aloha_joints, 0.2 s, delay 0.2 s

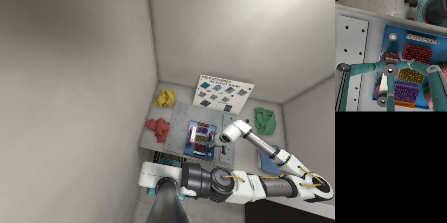R joints 64 87 -80 136 -104 80 163, 271 -300 912, 0 0 -100, 38 92 0, 21, tips 0 -17 198, 13 8 199, -16 8 198. Torso joints 407. Base. Camera 44 -1 1909, 40 7 -91, 16 -99 -1
[1.116, 1.512, -1.398, 2.373, -1.810, 1.391, 2.846, 0.12, 0.000, -0.017, 0.198, 0.013, 0.008, 0.199, -0.016, 0.008, 0.198, 0.407, 0.000, 0.000, 0.000]

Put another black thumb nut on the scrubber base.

[1.115, 1.515, -1.398, 2.373, -1.809, 1.389, 2.869, 0.14, 0.000, -0.020, 0.198, 0.015, 0.010, 0.199, -0.019, 0.009, 0.199, 0.407, 0.000, 0.000, 0.000]
